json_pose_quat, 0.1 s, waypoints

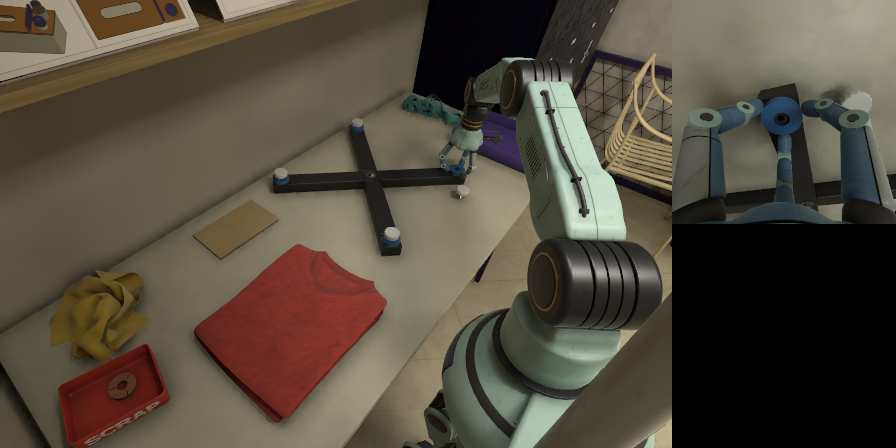R 383 -550 48, 0 0 -100, -6 100 0, 48, tips 0 -35 146, 26 16 146, -26 16 146. Base. Camera 65 472 761, 44 -57 -70, -77 -64 4
{"arm": {"position": [0.383, -0.550, 0.048], "rotation": [0.002, -0.030, 1.000, 0.002], "gripper": 0.048, "thumb": [0.000, -0.035, 0.146], "index": [0.026, 0.016, 0.146], "middle": [-0.026, 0.016, 0.146]}, "base": [0.000, 0.000, 0.000]}

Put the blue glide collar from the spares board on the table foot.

{"arm": {"position": [0.383, -0.550, 0.047], "rotation": [0.002, -0.030, 1.000, 0.003], "gripper": 0.054, "thumb": [0.000, -0.038, 0.146], "index": [0.028, 0.017, 0.146], "middle": [-0.029, 0.017, 0.146]}}
